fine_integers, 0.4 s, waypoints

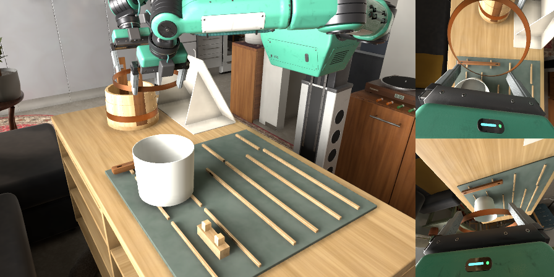R 707 -122 266, 11 49 -87, -98 21 0, 110. L 746 59 269, -10 -49 -86, -98 21 0, 110. Base. Camera 1152 795 541, -54 -70 -45, -79 61 0
70653,-12199,26634,-16956,21011,4514,11000,74607,5910,26927,16987,-20944,4587,11000,0,0,0

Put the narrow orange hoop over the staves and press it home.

70288,-11401,27042,-16798,20876,4581,10987,73849,5156,27184,16827,-20881,4705,11000,-3592,-10257,-1556
